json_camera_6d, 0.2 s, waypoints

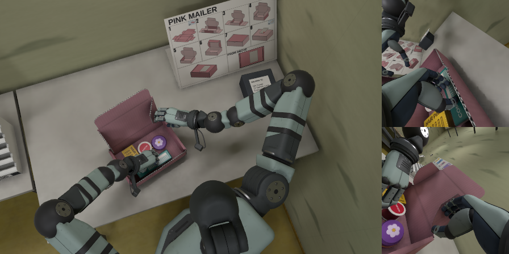R -97 -16 1290, -53 14 84, -81 -38 -45, 36, tips 13 15 105, 18 65 105, 3 63 105, -10 64 102. L -149 141 1337, 0 32 95, -76 62 -20, 31, tips 13 -18 104, 17 -61 105, 3 -63 105, -11 -64 102. Base. Camera 2143, 0 -33 -95
{"right": {"position": [-0.097, -0.016, 1.290], "rotation": [-0.256, 0.915, -0.313, -0.811, -0.379, -0.446], "gripper": 0.036, "thumb": [0.013, 0.015, 0.105], "index": [0.018, 0.065, 0.105], "middle": [0.003, 0.063, 0.105], "ring": [-0.010, 0.064, 0.102]}, "left": {"position": [-0.149, 0.141, 1.337], "rotation": [0.650, 0.720, -0.243, -0.760, 0.617, -0.204], "gripper": 0.031, "thumb": [0.013, -0.018, 0.104], "index": [0.017, -0.061, 0.105], "middle": [0.003, -0.063, 0.105], "ring": [-0.011, -0.064, 0.102]}, "base": [0.000, 0.000, 0.000]}

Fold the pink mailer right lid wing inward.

{"right": {"position": [-0.099, -0.017, 1.291], "rotation": [-0.255, 0.914, -0.315, -0.810, -0.380, -0.447], "gripper": 0.037, "thumb": [0.013, 0.014, 0.105], "index": [0.018, 0.064, 0.105], "middle": [0.003, 0.066, 0.106], "ring": [-0.010, 0.064, 0.102]}, "left": {"position": [-0.151, 0.148, 1.346], "rotation": [0.651, 0.718, -0.246, -0.759, 0.614, -0.216], "gripper": 0.034, "thumb": [0.013, -0.017, 0.105], "index": [0.017, -0.062, 0.105], "middle": [0.003, -0.063, 0.105], "ring": [-0.011, -0.064, 0.102]}, "base": [0.000, 0.000, 0.000]}
